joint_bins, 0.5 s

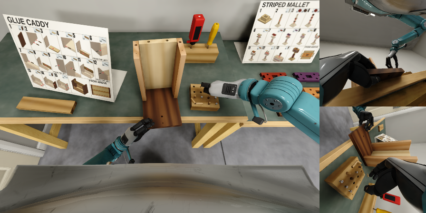R joints 14 56 -28 129 45 -46 -44, 441 -212 916, 63 -11 -77, 17 99 0, 31, tips 15 24 125, 21 69 126, 4 70 125. L joints 6 15 -41 55 -6 82 17, 332 38 811, 56 -83 -5, -2 4 -100, 12, tips 16 -32 124, 21 -58 125, 4 -59 125. Torso joints 328. Base. Head 0 62. Camera 124 0 1365, 47 0 -88, 0 -100 0

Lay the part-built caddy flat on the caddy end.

128 128 128 128 128 128 128 82 128 128 128 128 128 128 128 128 128 130 127 130 126 129 127 128 0 128 128 128 128 128 128 128 128 128 128 128 128 128 128 128
